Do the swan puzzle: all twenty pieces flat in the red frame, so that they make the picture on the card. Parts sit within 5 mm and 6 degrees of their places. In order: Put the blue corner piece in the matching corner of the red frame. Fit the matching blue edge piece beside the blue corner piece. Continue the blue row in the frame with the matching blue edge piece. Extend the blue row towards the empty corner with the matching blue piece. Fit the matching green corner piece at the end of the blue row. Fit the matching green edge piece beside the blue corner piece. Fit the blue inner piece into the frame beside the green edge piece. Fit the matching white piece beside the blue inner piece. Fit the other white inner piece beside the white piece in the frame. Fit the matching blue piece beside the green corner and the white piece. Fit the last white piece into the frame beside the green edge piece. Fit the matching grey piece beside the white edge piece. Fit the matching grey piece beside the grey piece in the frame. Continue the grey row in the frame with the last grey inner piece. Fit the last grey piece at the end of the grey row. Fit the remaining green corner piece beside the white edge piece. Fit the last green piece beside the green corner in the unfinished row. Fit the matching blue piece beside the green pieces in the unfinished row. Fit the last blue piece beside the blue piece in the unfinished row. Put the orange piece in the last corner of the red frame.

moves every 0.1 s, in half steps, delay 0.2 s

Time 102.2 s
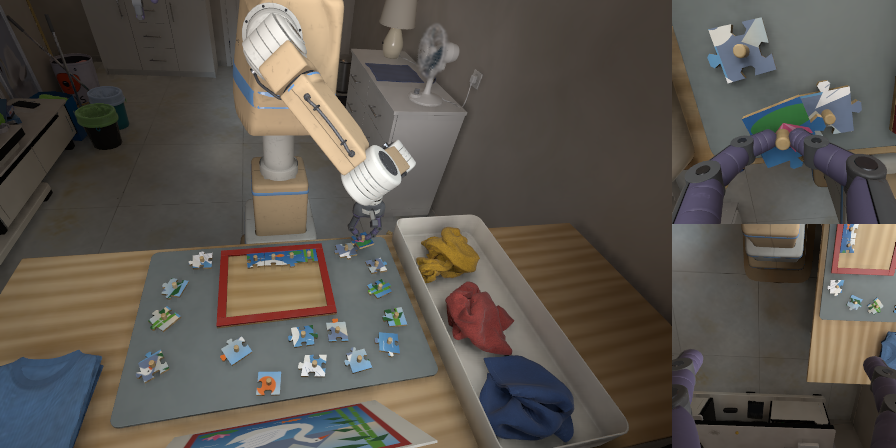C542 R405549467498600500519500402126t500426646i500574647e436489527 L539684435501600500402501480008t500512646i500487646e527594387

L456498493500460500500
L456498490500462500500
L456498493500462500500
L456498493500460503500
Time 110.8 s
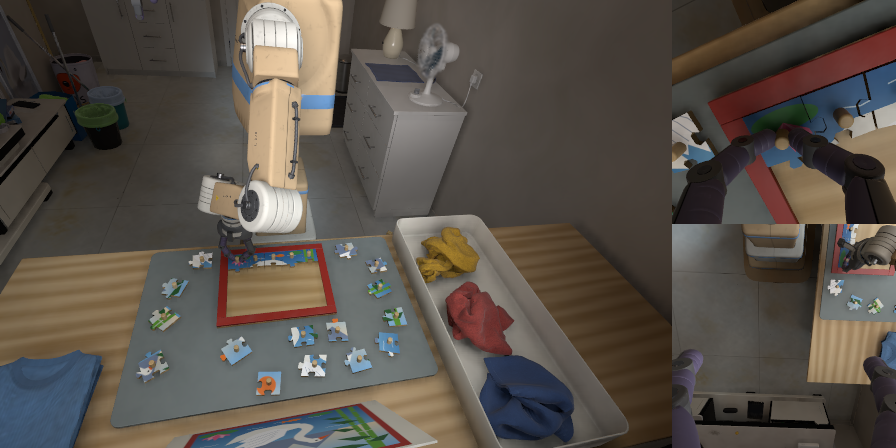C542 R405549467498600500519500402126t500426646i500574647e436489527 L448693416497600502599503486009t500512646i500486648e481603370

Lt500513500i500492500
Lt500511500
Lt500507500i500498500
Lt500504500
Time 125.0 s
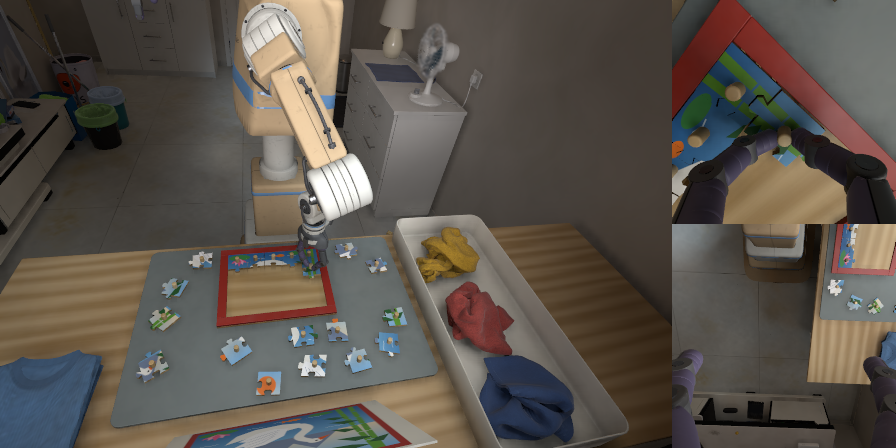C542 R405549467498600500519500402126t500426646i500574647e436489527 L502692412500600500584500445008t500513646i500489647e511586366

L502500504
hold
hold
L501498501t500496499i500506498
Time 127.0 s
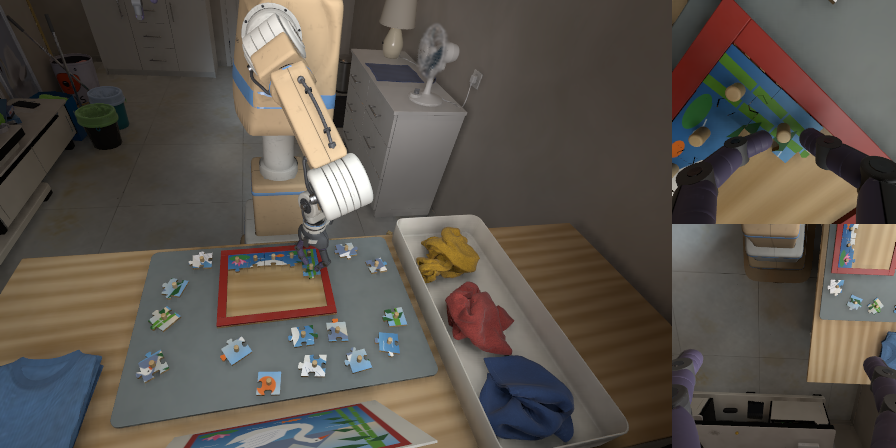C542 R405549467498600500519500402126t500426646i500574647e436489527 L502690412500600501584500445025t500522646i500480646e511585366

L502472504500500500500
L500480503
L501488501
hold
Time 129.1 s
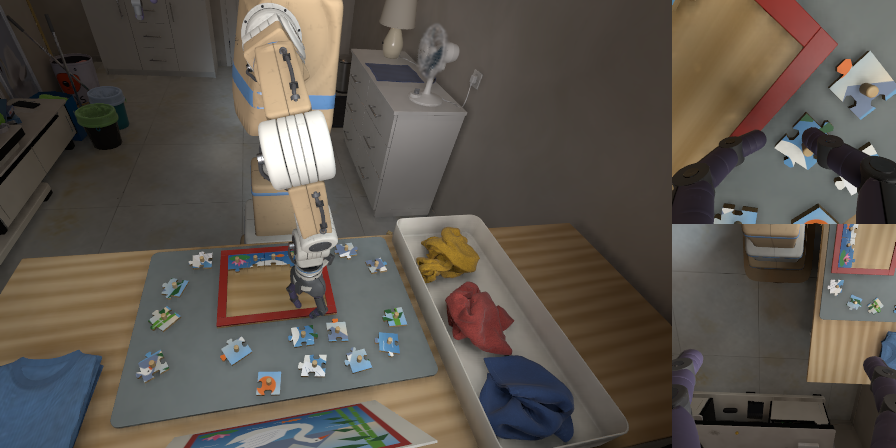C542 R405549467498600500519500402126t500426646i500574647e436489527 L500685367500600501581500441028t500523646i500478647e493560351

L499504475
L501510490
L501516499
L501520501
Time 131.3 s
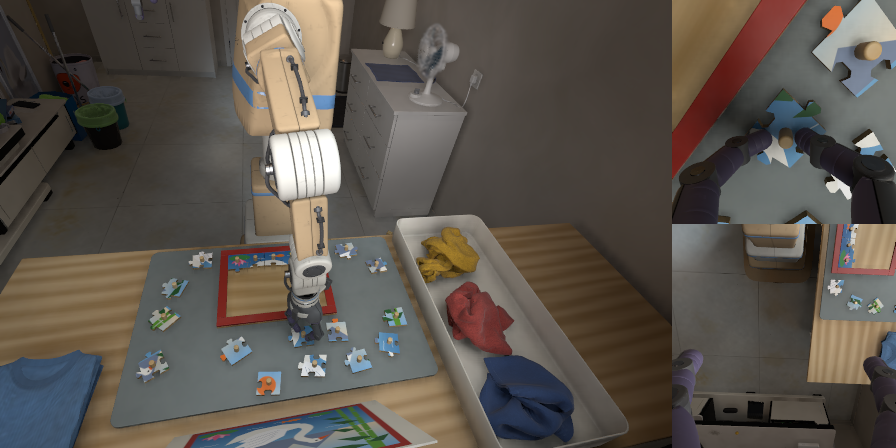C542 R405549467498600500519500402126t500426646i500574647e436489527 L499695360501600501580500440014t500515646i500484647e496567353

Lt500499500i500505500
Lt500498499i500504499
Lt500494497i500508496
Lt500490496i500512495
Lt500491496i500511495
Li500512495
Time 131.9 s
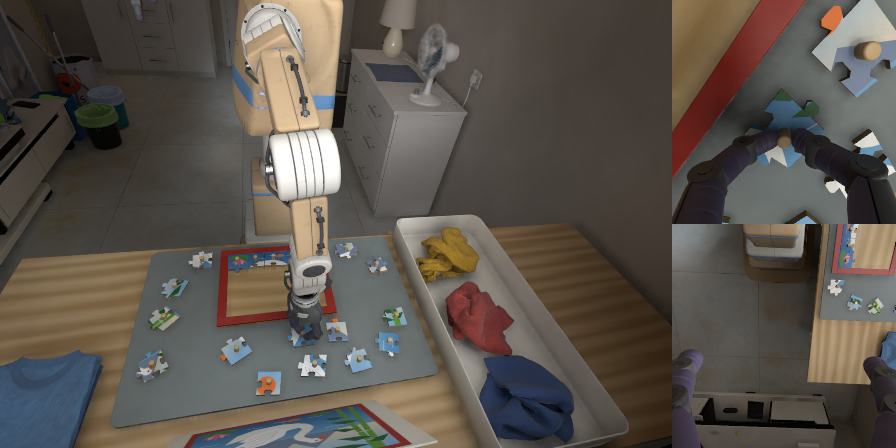C542 R405549467498600500519500402126t500426646i500574647e436489527 L499695360501600501580500440007t500512646i500488646e496567353

L502496504t500491497
L502486504
L503476503
L501462501
L502454504
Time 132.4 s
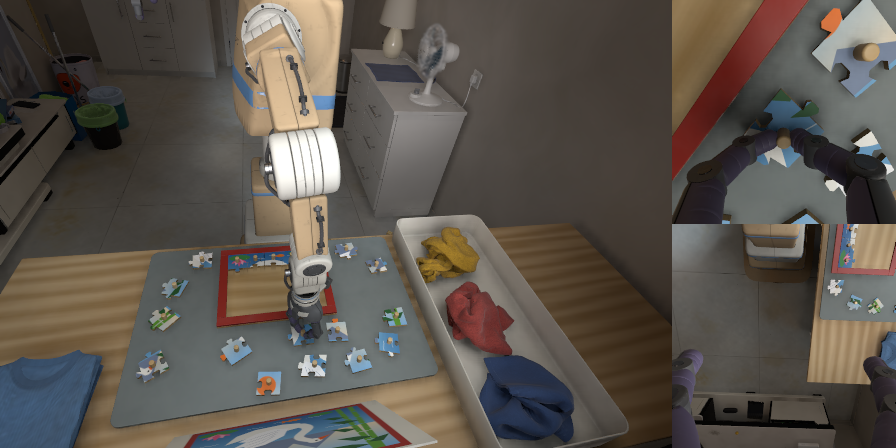C542 R405549467498600500519500402126t500426646i500574647e436489527 L499693360501600501580500440007t500512646i500488646e495566352

L501460511
L498470520
L495482536
L490492553501498501500
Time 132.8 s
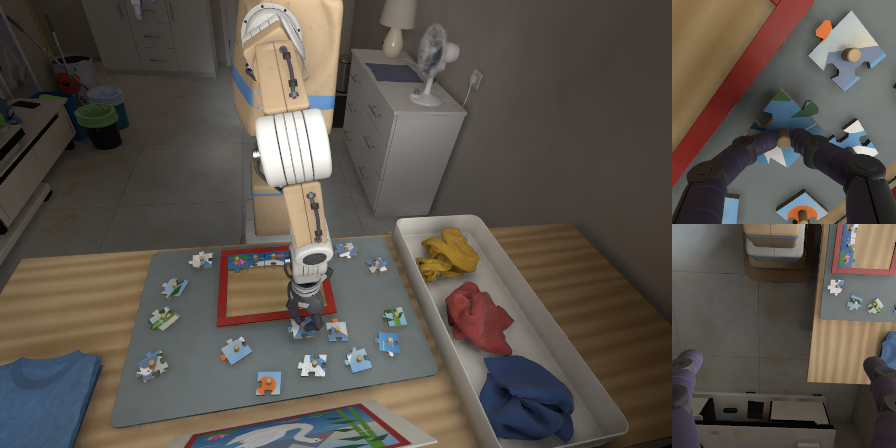C542 R405549467498600500519500402126t500426646i500574647e436489527 L499685362501600500580500440007t500512646i500488646e492559351

L487496569
L486496579500496500500
L486496579
L486498582500498500500
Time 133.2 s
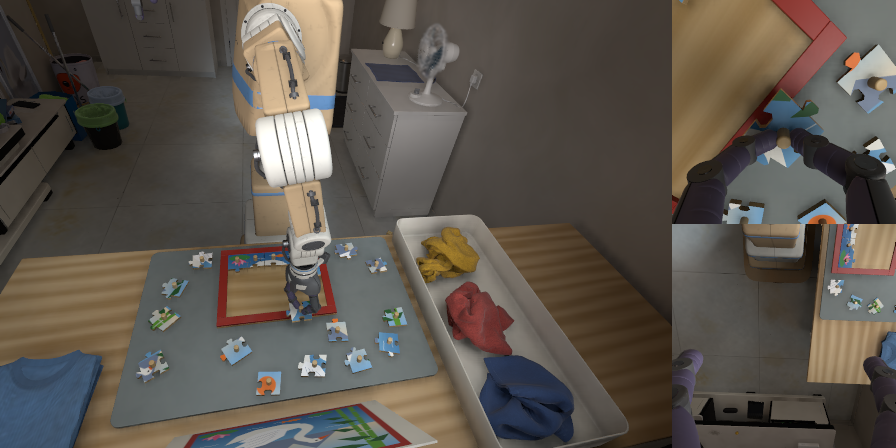C542 R405549467498600500519500402126t500426646i500574647e436489527 L497684373500600501581500441007t500512646i500488646e493560351

L486498579
L486498579500498500500
L485498580500496500500
L486498579
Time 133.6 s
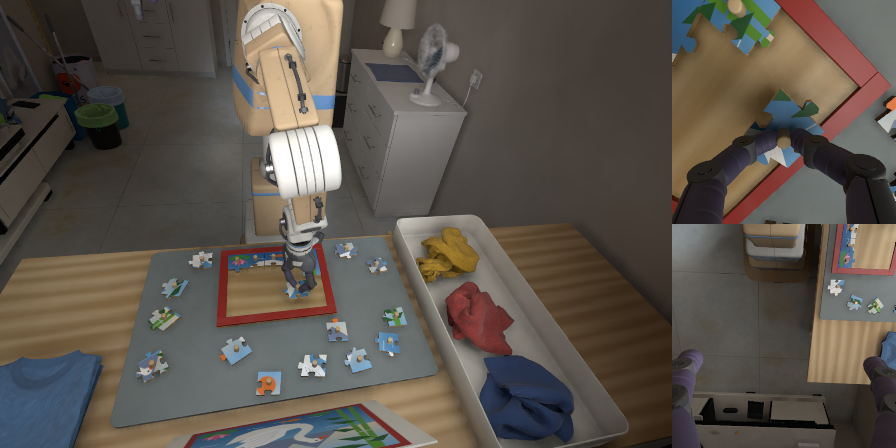C542 R405549467498600500519500402126t500426646i500574647e436489527 L493684391501600501582500443007t500512646i500488646e497568353

L487498574
L491498564499498501500
L493500547
L497502530
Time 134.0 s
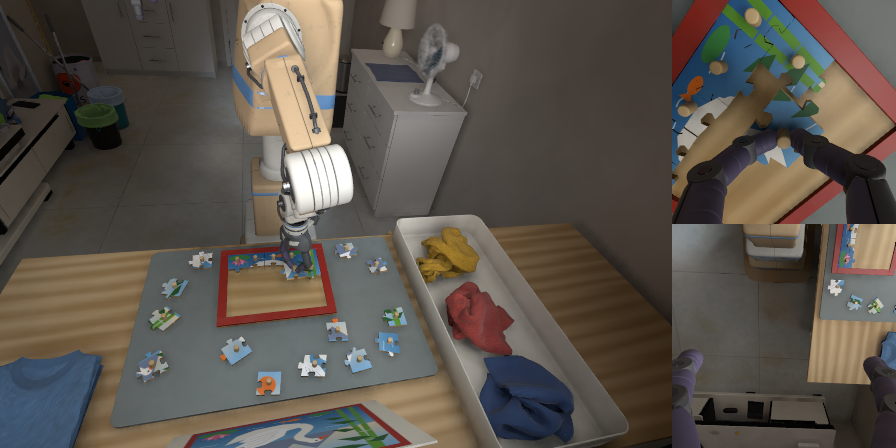C542 R405549467498600500519500402126t500426646i500574647e436489527 L490684406501600501583500444007t500512646i500488646e503578358

L499504513
L500508506
L501510501
L503510503
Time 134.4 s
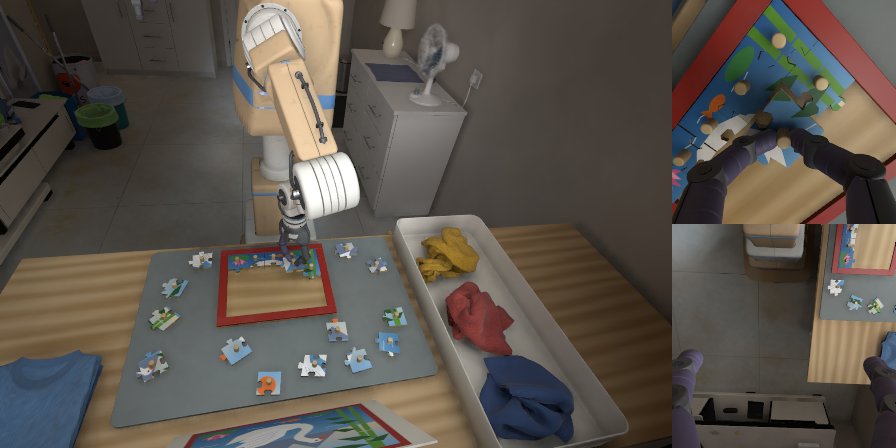C542 R405549467498600500519500402126t500426646i500574647e436489527 L489686410500600500583500445007t500512646i500488646e504582361

L503512503
L502512504
L500510503e490506499
L501508501
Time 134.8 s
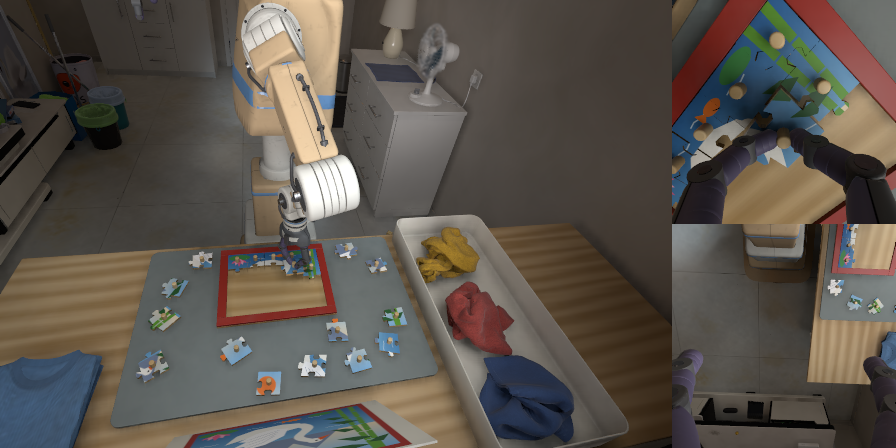C542 R405549467498600500519500402126t500426646i500574647e436489527 L490688410500600500583500445007t500512646i500488646e505583362

L501506501
hold
L501500501
hold
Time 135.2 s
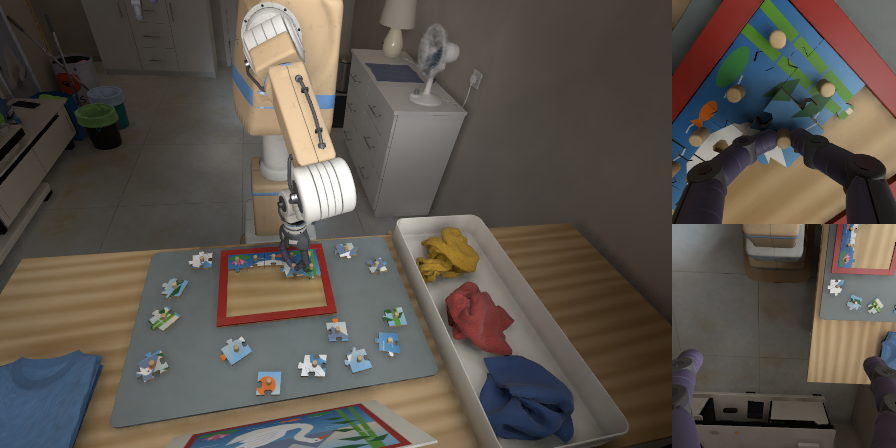C542 R405549467498600500519500402126t500426646i500574647e436489527 L489691410500600500583500445007t500512646i500488646e504585362

hold
hold
L500498503
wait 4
L501498501
L501500501
hold
L503502503
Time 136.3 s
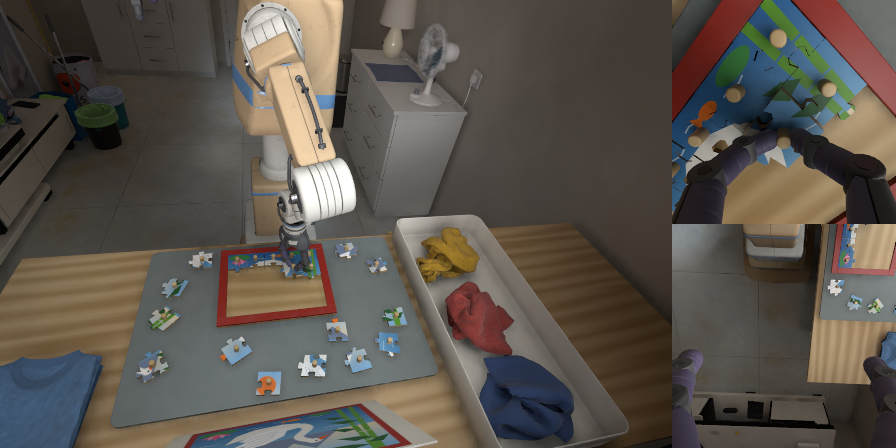C542 R405549467498600500519500402126t500426646i500574647e436489527 L489691410500600500583500445007t500512646i500488646e504585362

L503502503
L502502504
L500500503
hold
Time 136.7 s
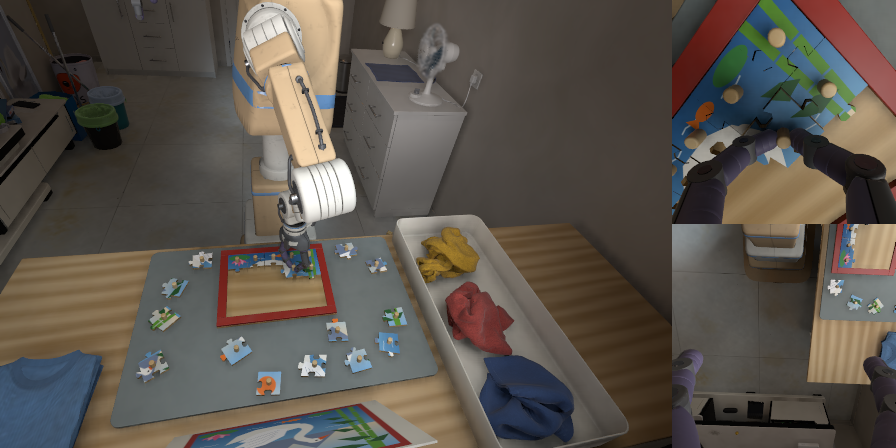C542 R405549467498600500519500402126t500426646i500574647e436489527 L489692410500600500583500445007t500512646i500488646e504586363

hold
hold
L501500501
L503502503
L503502503
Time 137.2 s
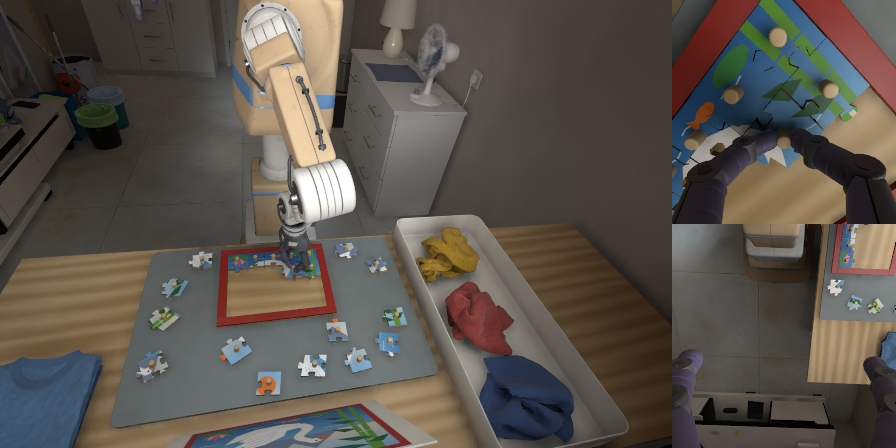C542 R405549467498600500519500402126t500426646i500574647e436489527 L489692410500600500583500445007t500512646i500488646e504586363

L503502503
hold
hold
hold
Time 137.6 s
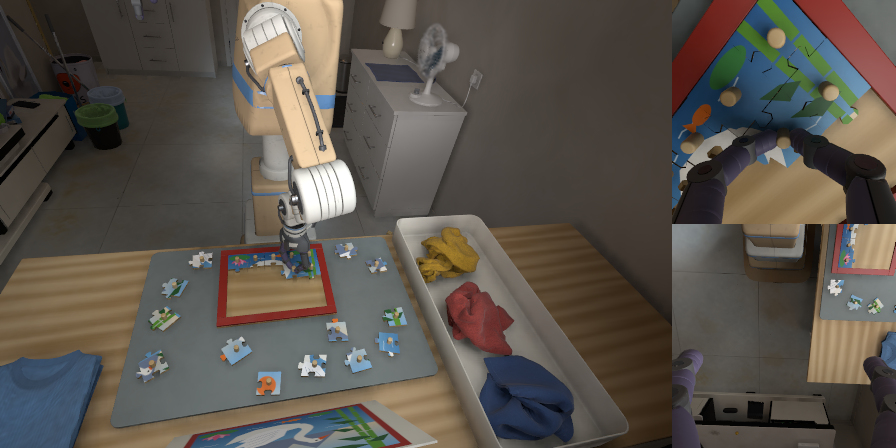C542 R405549467498600500519500402126t500426646i500574647e436489527 L490693410500600500583500445007t500512646i500488646e504586363

Lt500496498i500506498
Lt500501500i500501500
Lt500502500i500498500
Lt500504500i500496500
Lt500510500i500490500
Lt500512500i500489500
Lt500511500i500489500
Lt500507500i500492500
hold
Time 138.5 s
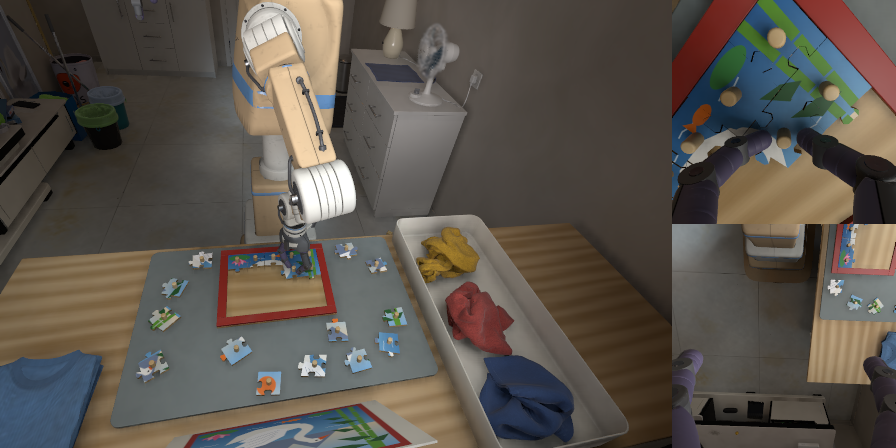C542 R405549467498600500519500402126t500426646i500574647e436489527 L490693410500600500583500445027t500523646i500479646e504587363

L500496503t500499500i500501500
L500488503t500494499i500509499
L501480501t500490498i500514497
L503474503t500491498i500513497
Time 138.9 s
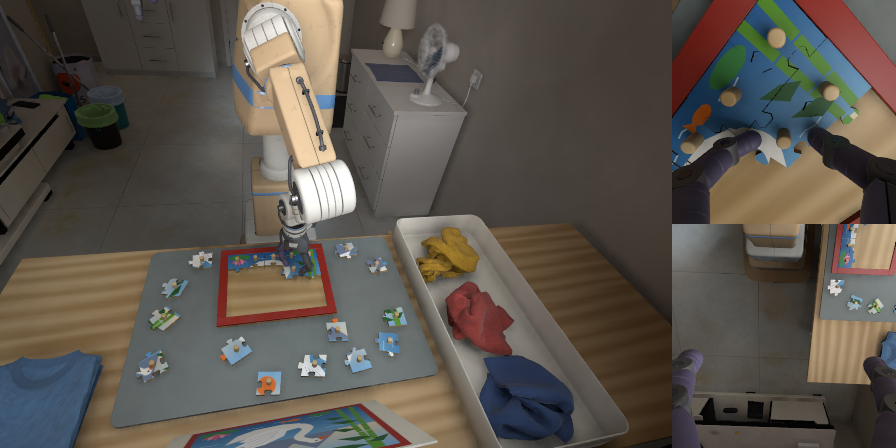C542 R405549467498600500519500402126t500426646i500574647e436489527 L489693410500600500583500445035t500526646i500475646e504586363

L503472503t500501501i500499501
L501472501i500492503
L501476501
L500484503
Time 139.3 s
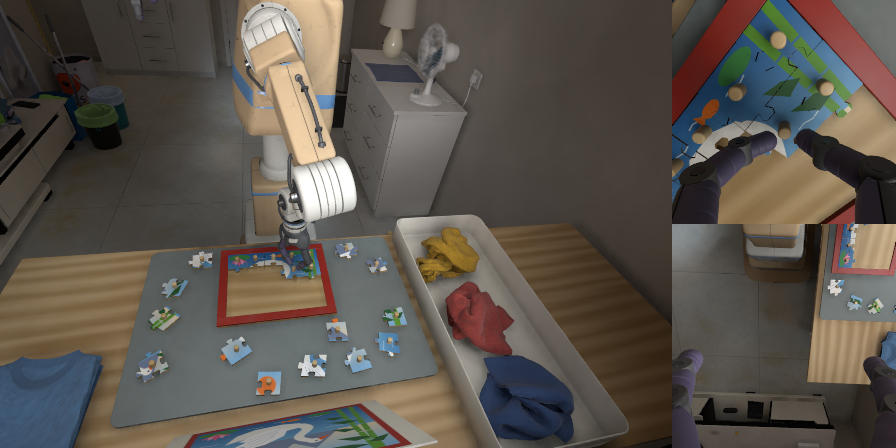C542 R405549467498600500519500402126t500426646i500574647e436489527 L490688410500600500583500445019t500520645i500484645e504583361

L501492501500500500500
hold
hold
hold
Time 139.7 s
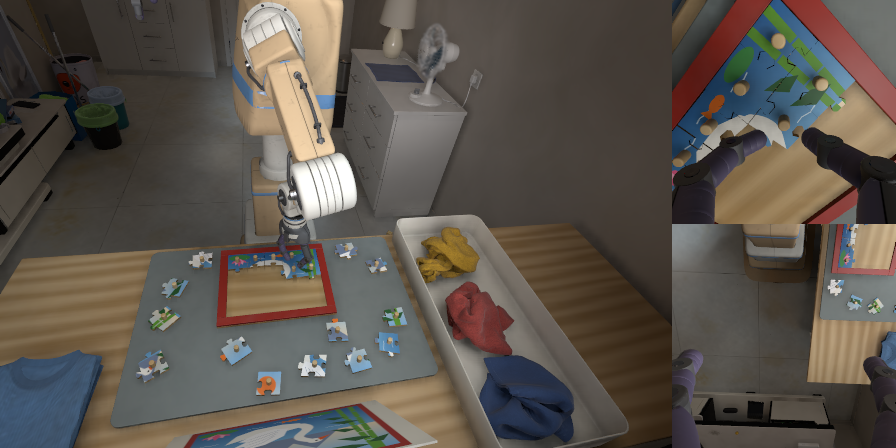C542 R405549467498600500519500402126t500426646i500574647e436489527 L489685410501600501583500445028t500522646i500478647e503582360

L503498497500496500500
L505498488500492500500
L508496473500484500500
L513496458500476500500
L517498448500470500500
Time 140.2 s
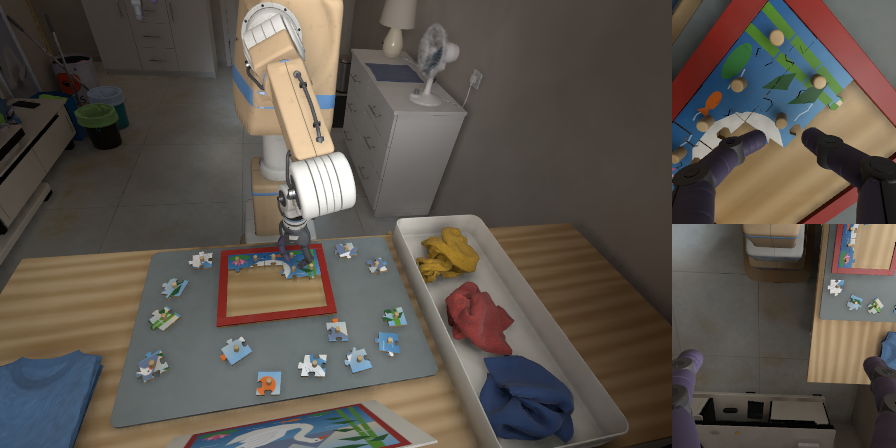C542 R405549467498600500519500402126t500426646i500574647e436489527 L490685408500600501586500448028t500522646i500478647e502579359

L518498441500466500500
L518498438500464500500
L518496438500464500500
L519496437500462500500
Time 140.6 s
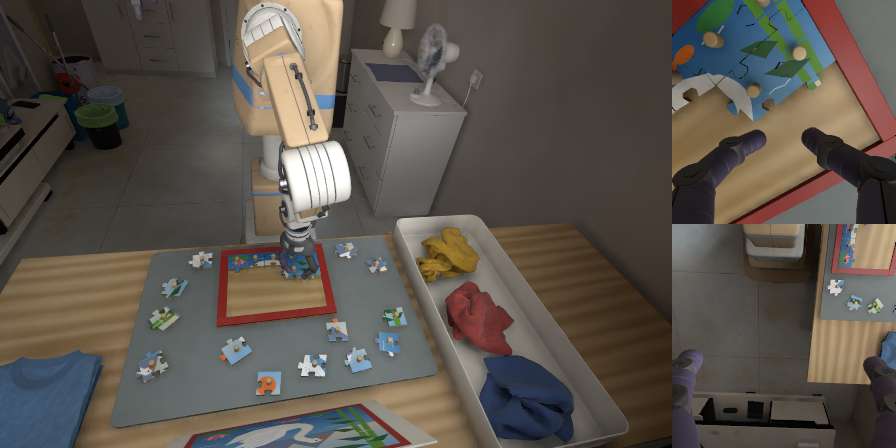C542 R405549467498600500519500402126t500426646i500574647e436489527 L493685396500600501595500469028t500522646i500478647e499571355

L519496437500464500500
L518498438500464500500
L519498437500464500500
L519496437500464500500
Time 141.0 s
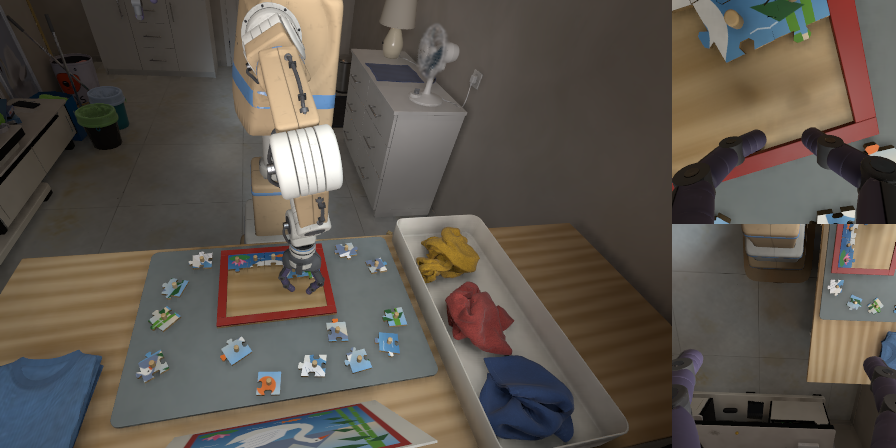C542 R405549467498600500519500402126t500426646i500574647e436489527 L496685382500600501600500495028t500522646i500478647e495564352

L519494437500464500500
L518496438499464501500
L518498435497464500500
L518498438499464499500
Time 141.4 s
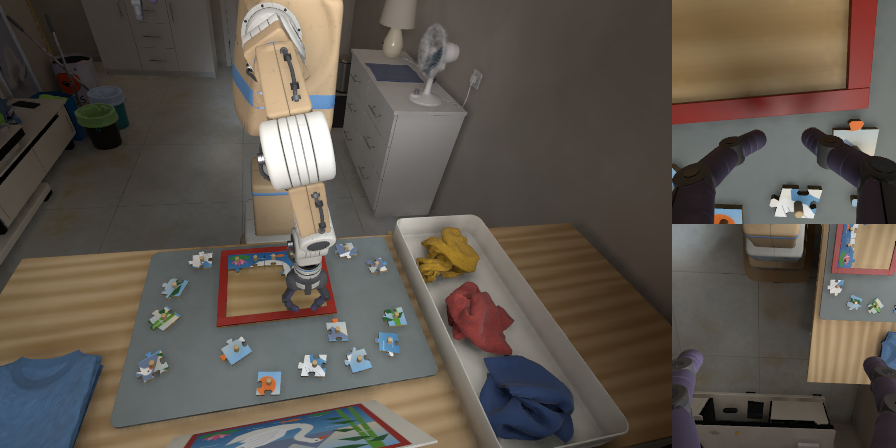C542 R405549467498600500519500402126t500426646i500574647e436489527 L500685368500600501598500521028t500522646i500478647e493560351

L518496438500464500500
L518496438500464500500
L518498438500464500500
L517498442500468500500
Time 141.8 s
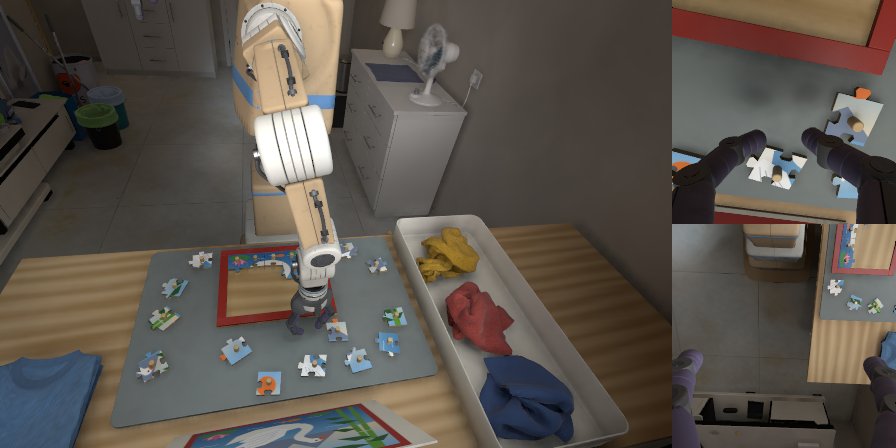C542 R405549467498600500519500402126t500426646i500574647e436489527 L503685354500600501589500546028t500522646i500478647e493559351

L513496453497472500500
L511500467497480500500
L506504481500488500500
L504510493500494500500
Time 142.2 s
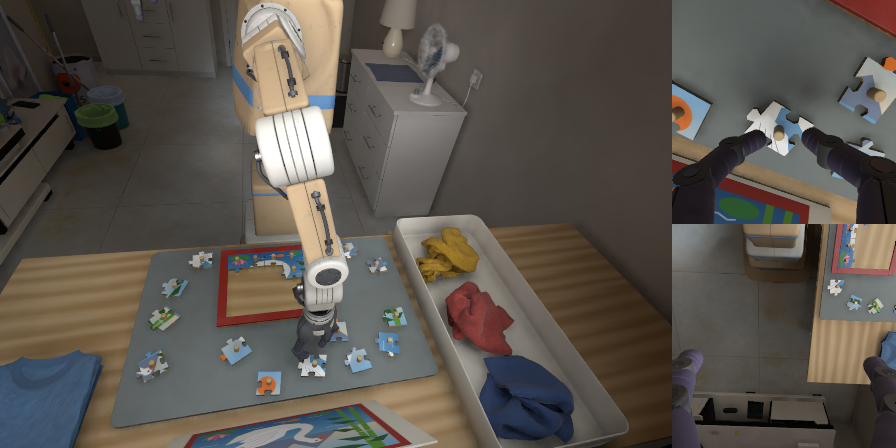C542 R405549467498600500519500402126t500426646i500574647e436489527 L506685342499600501576500565028t500522646i500478647e493560351

L501516501
L500520503
L500520503
L500518503
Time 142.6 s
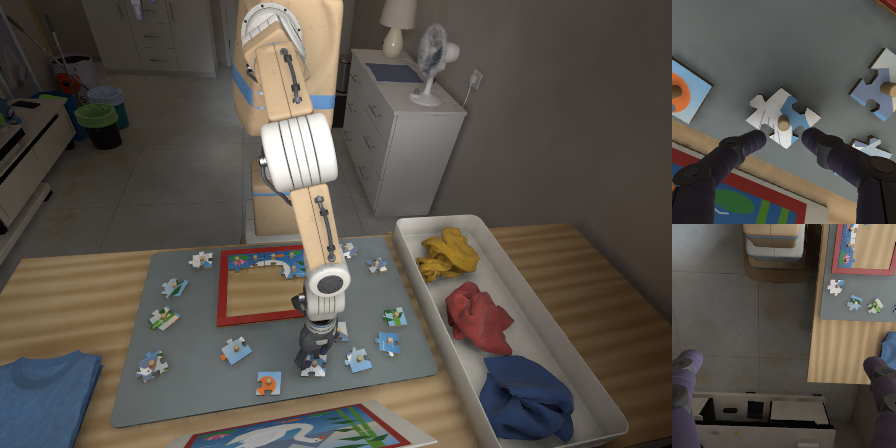C542 R405549467498600500519500402126t500426646i500574647e436489527 L506689340499600501573500568028t500522646i500478647e495564352

L502518504
L501512501
L501508501
hold
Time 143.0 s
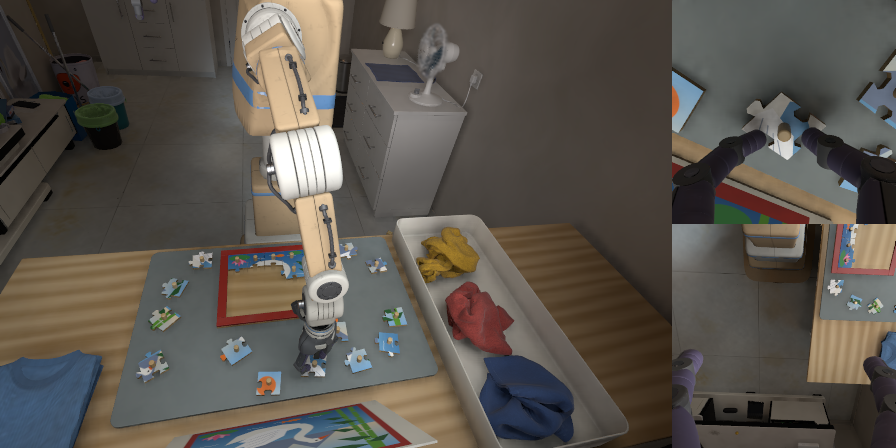C542 R405549467498600500519500402126t500426646i500574647e436489527 L506693341499600501573500568028t500522646i500478647e497568353

hold
hold
L502500504
L500502503t500495500i500506500
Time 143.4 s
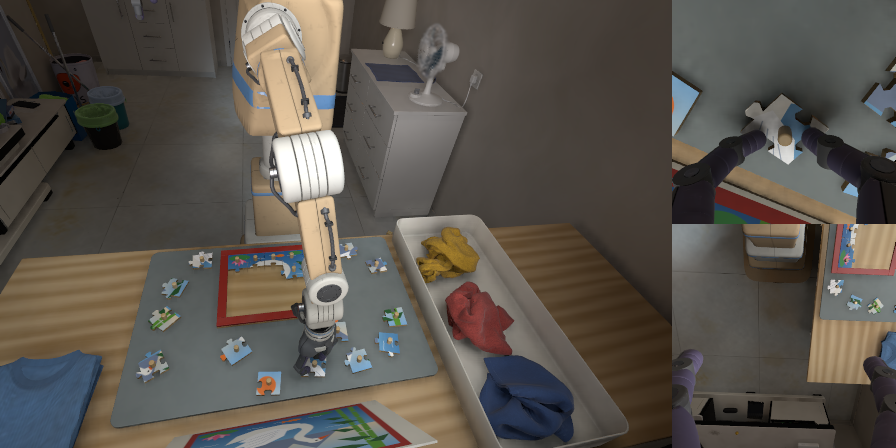C542 R405549467498600500519500402126t500426646i500574647e436489527 L506694340499600501574500568028t500522646i500478647e497568353

L500502503
hold
Lt500495500i500506500
Li500505500
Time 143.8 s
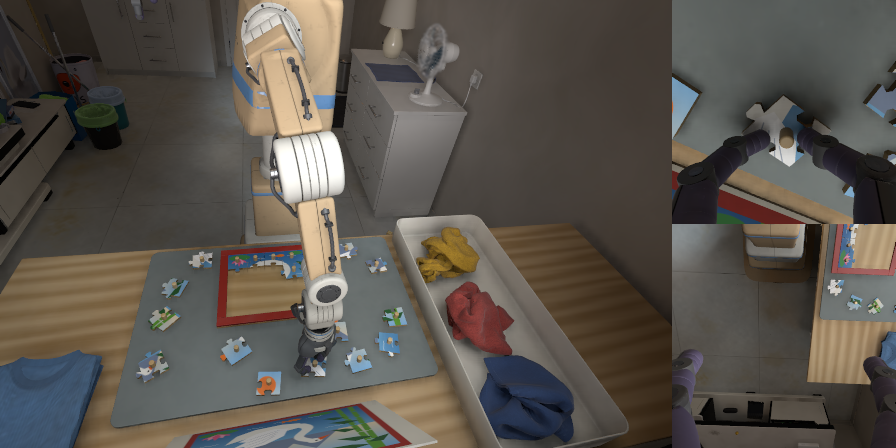C542 R405549467498600500519500402126t500426646i500574647e436489527 L506695340499600501574500568018t500518646i500483647e497569354

Lt500501500i500501500
Lt500498499i500504498
Lt500495497i500508496
Lt500492497i500511495
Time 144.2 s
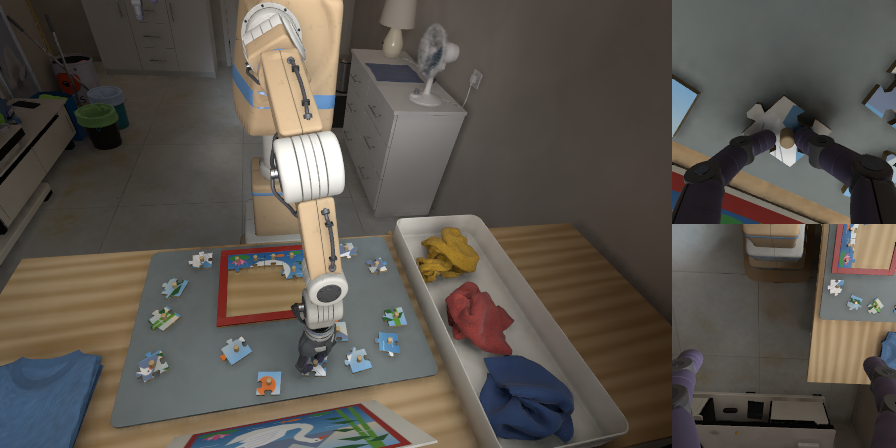C542 R405549467498600500519500402126t500426646i500574647e436489527 L506695341499600501574500568013t500516646i500486646e498569354

Lt500493498
hold
Li500509497
Lt500494498
hold
Li500510497
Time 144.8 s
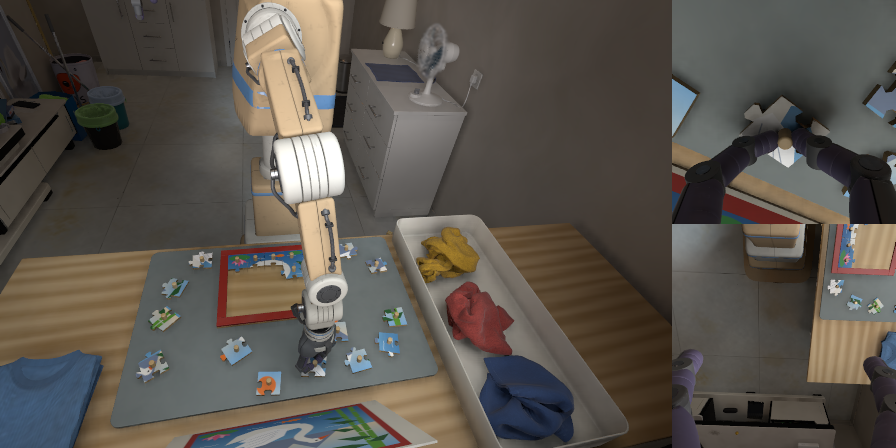C542 R405549467498600500519500402126t500426646i500574647e436489527 L506695340500600501574500568007t500513645i500489645e498569354

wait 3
Lt500493497i500510496
hold
L500496503
L500486503
L501474501
L503462503
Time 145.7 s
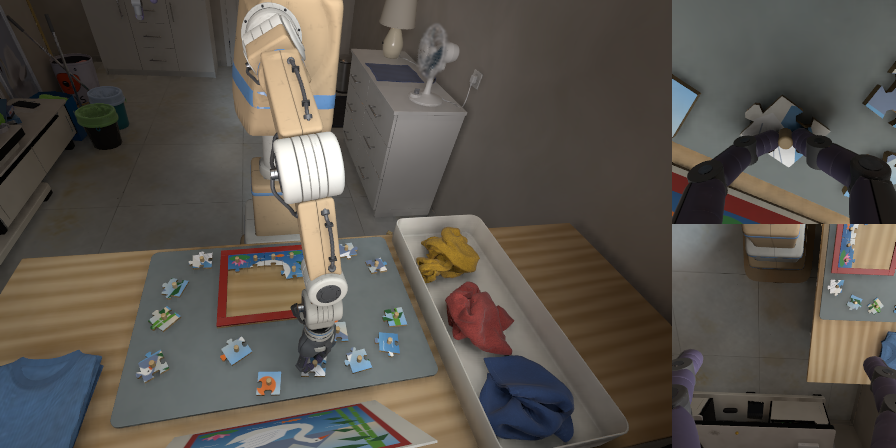C542 R405549467498600500519500402126t500426646i500574647e436489527 L506694340499600501574500568007t500513645i500490645e497568353

L500454503
L498460509500504500500
L494468516500508500500
L489482530500516500500
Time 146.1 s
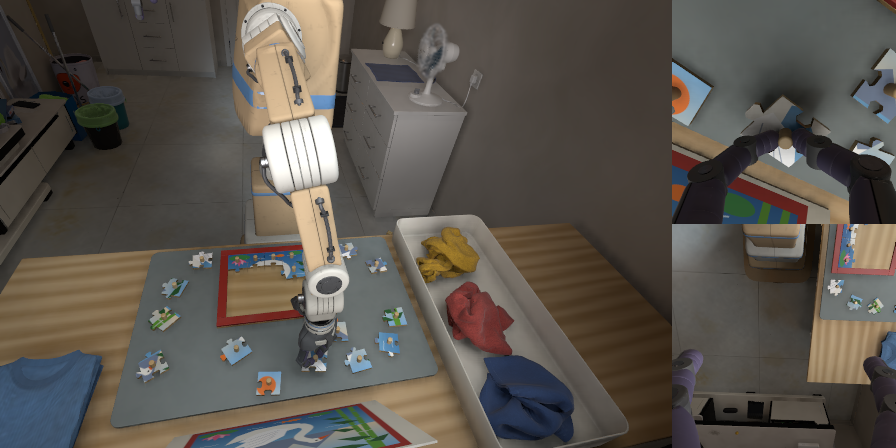C542 R405549467498600500519500402126t500426646i500574647e436489527 L506686341500600500574500567007t500513645i500490645e494561351

L483492543500524500500
L476496557501530501500
L474496562501534501500
L474496565500536500500
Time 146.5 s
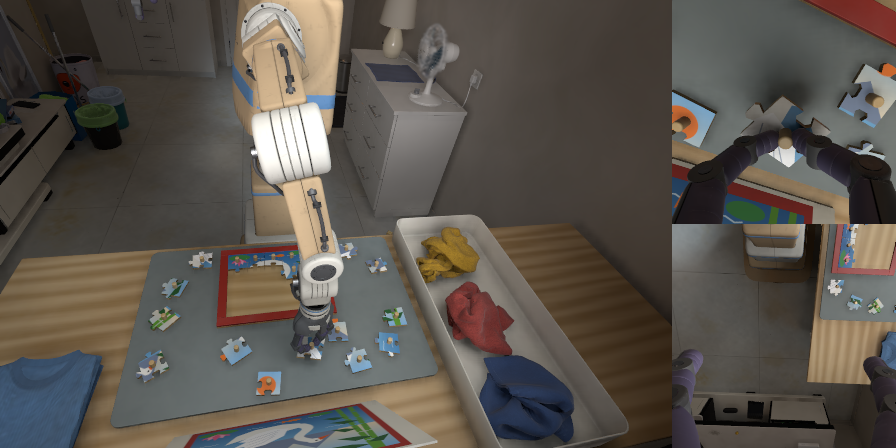C542 R405549467498600500519500402126t500426646i500574647e436489527 L502684349500600501584500554007t500513645i500490645e492558350

L474498565500536500500
L473498567501536501500
L473496567501538501500
L474496565500538500500
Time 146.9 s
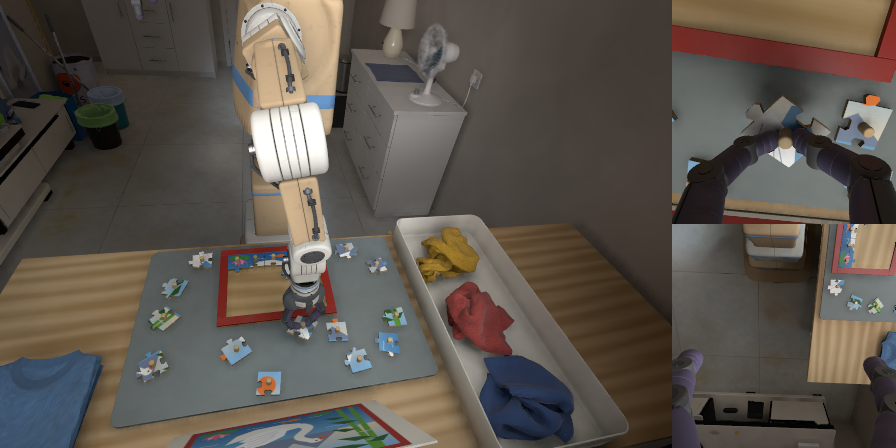C542 R405549467498600500519500402126t500426646i500574647e436489527 L496684363500600501595500531007t500513645i500490645e492558350

L472498564500536500500
L471498563500536500500
L474496562500536500500
L474496565500536500500
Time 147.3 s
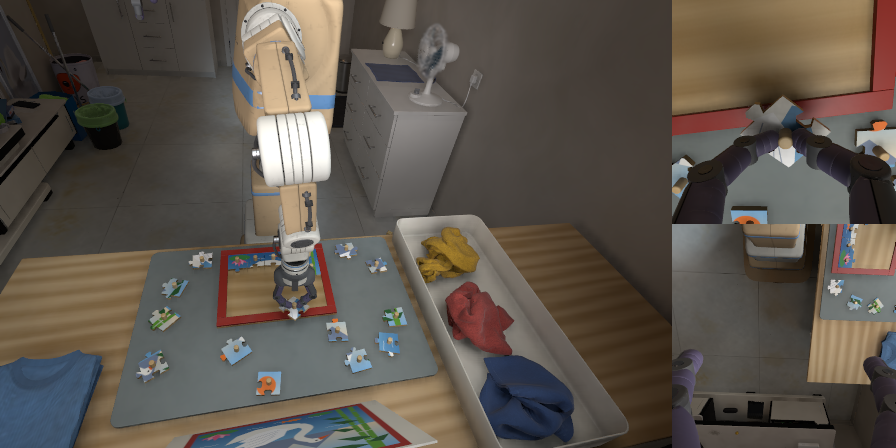C542 R405549467498600500519500402126t500426646i500574647e436489527 L490684376500600501600500504007t500513645i500490645e493561351

L471498565500536500500
L472498564500534500500
L471498565500536500500
L472498564500536500500
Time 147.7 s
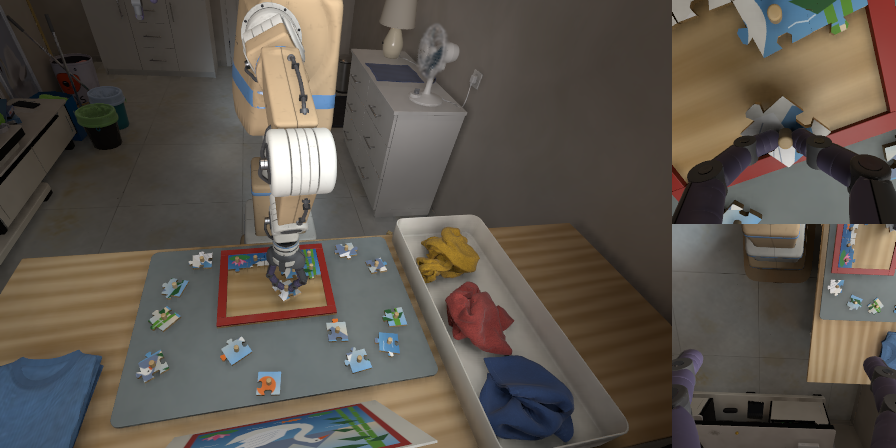C542 R405549467498600500519500402126t500426646i500574647e436489527 L484684389500600501597500478007t500513645i500490645e495568353

L474498562500534500500
L475498558500532500500
L477498549500528500500
L485500538500520500500
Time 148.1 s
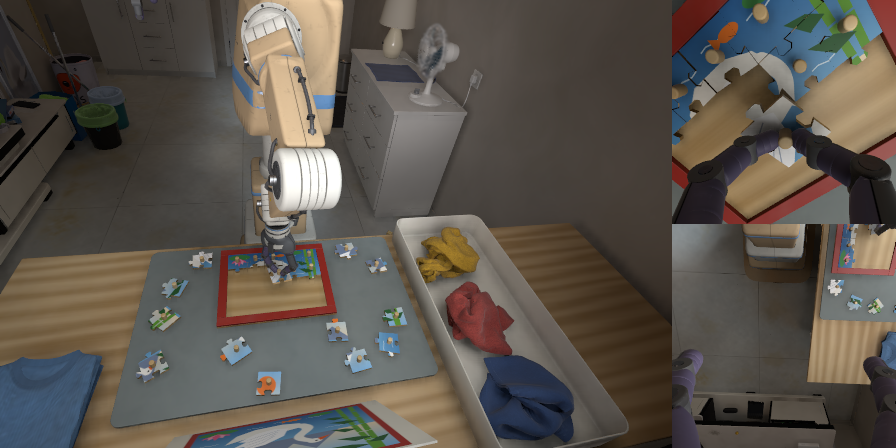C542 R405549467498600500519500402126t500426646i500574647e436489527 L479684401500600501590500456007t500513645i500490645e497575355

L491502525500512500500
L498506511500506500500
L502508504
L503510503
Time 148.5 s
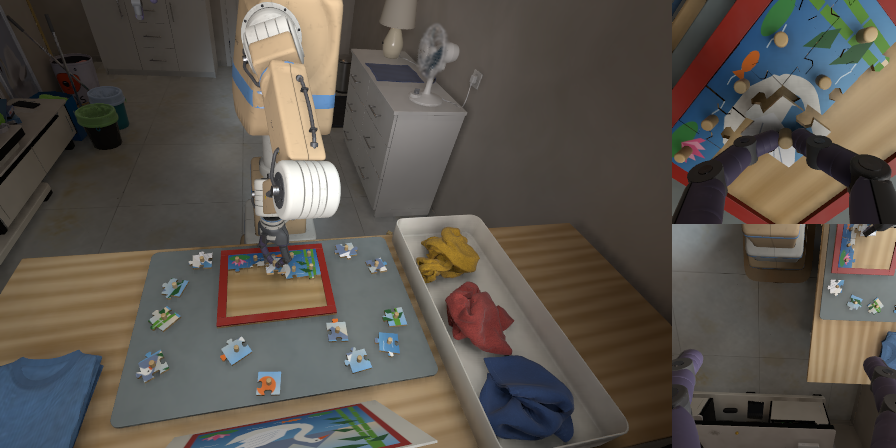C542 R405549467498600500519500402126t500426646i500574647e436489527 L476685407501600501583500444007t500513645i500490645e497583359

L502510504
L502512504
L501512501
L501510501
